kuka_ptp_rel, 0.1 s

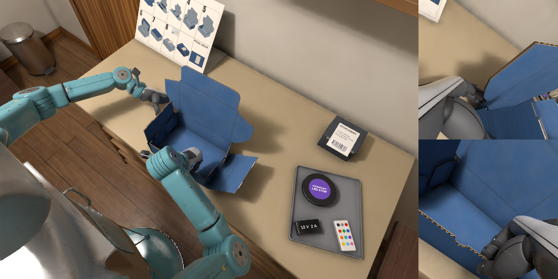R joints 48 16 -61 119 16 -112 68, 421 -46 61, -11 -2 -99, 99 -6 -11, 0, tips 13 38 124, 20 48 125, 4 51 123. L joints 53 41 -56 70 125 -56 29, 536 136 83, -37 -92 -13, -81 24 54, 85, tips 15 2 125, 21 -96 125, 4 -100 125. Torso joints 291. Base. Camera 207 -287 833, 39 29 -87, 61 -79 1

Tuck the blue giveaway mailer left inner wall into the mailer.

L: PTP_REL {A1 -0.04, A2 0.13, A3 0.01, A4 0.21, A5 -0.01, A6 0.05, A7 0.09}
L: GRIP(75.8)
L: SET_thumb({thumb_x 0.0, thumb_y -4.0, thumb_z 1.0})
L: SET_index({index_x -0.7, index_y 2.5, index_z 0.6})
